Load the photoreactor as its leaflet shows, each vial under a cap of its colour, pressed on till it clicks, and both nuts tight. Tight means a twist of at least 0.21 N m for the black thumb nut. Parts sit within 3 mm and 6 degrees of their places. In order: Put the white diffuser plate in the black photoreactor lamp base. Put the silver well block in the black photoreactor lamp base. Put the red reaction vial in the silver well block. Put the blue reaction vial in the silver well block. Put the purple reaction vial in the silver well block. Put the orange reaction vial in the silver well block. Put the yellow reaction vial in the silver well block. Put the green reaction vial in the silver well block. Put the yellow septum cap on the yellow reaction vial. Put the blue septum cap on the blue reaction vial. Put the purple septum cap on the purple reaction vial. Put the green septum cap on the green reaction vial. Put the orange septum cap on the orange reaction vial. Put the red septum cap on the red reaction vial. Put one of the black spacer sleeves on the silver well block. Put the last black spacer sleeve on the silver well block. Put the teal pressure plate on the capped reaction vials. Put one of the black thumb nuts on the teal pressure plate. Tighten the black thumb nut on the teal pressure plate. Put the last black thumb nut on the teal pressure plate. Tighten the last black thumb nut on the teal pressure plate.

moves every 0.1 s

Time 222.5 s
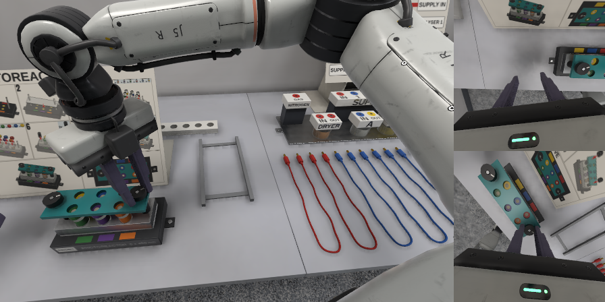C543 R459589309500600500567500575028e534516319 L391593293500600500596500527060e376534220 E475543

R500499501500553500500
R500499501500552500500
R500499501500552500500
R500499501500553499500
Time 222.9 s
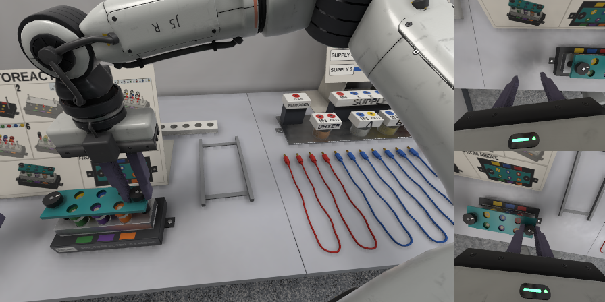C543 R459589309500600499600500505028e533510316 L391592293500600500596500527060e376534220 E475543

R500499501501553499500
R500499501501552499500
R500499501500552500500
R500499501500552500500
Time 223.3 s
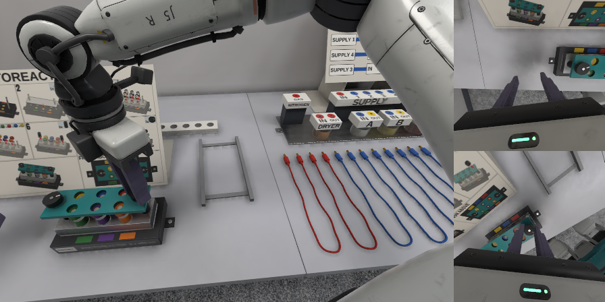C543 R459589309500600499574500432027e533506314 L391592293500600500596500527060e376534220 E475543

R500499501500549500500
R500499501500531499500
hold
hold
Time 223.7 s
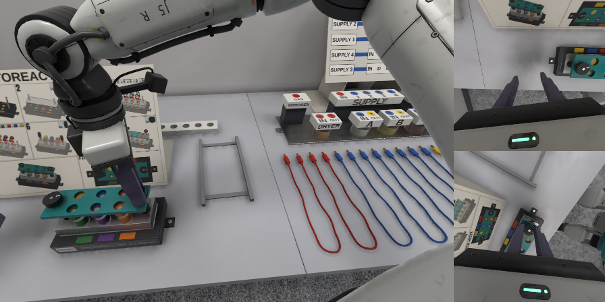C543 R459589309501600499544499410027e532503311 L391592293500600500596500527060e376534220 E475543

hold
R500499501500498500515
R500500501500495500510
R500500501500491501500
R500500501500485501500
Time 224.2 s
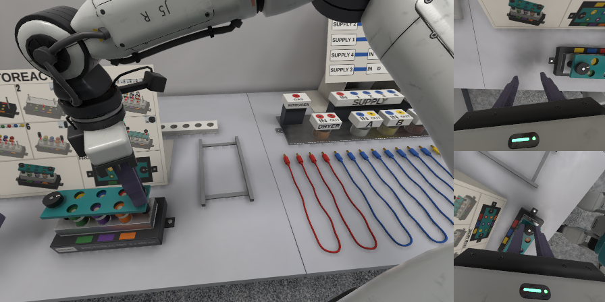C543 R459589309500600500550500413037e532503312 L391592293500600500596500527060e376534220 E475543

R500500499500470500500e501504503
R500501499500456500500
R500501499500449500500
R501500500500447500500
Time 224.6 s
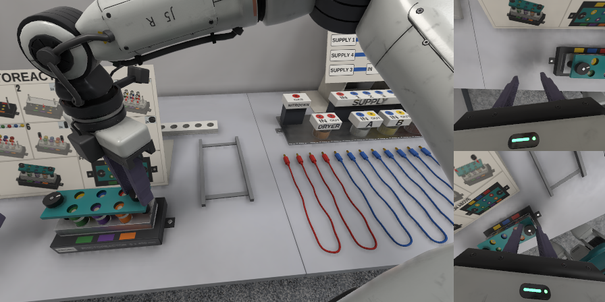C543 R459589309500600500590500456037e533507314 L391593293500600500596500527060e376534220 E475543

R500500500500447500500
R500500500500448500500
R500500500500448500500
R500500500500448500500
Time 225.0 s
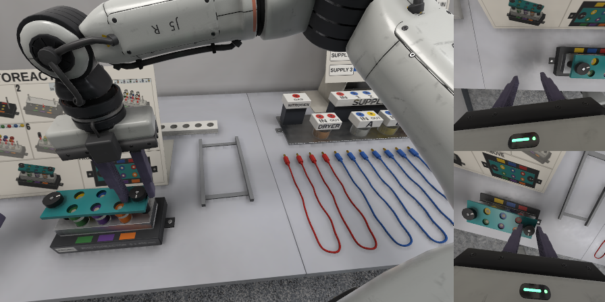C543 R459589309500600500594500533037e533512317 L391593293500600500596500527060e376534220 E475543

R500500500500448500500
R500500500500448500500e501507503
R500501500500447500500
R500500500500447500500
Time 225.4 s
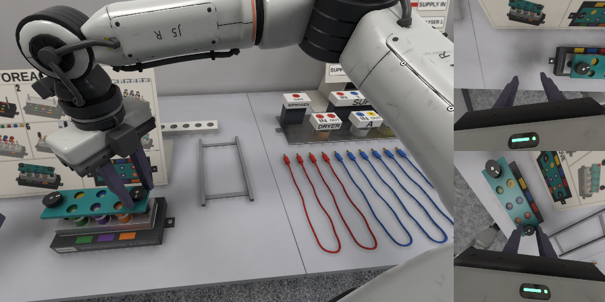C543 R459589309500600500542500591037e533516319 L391592293500600500596500527060e376534220 E475543

R500500500500448500500
R500500500500448500500
R500500500500448500500
R500501499499448500500
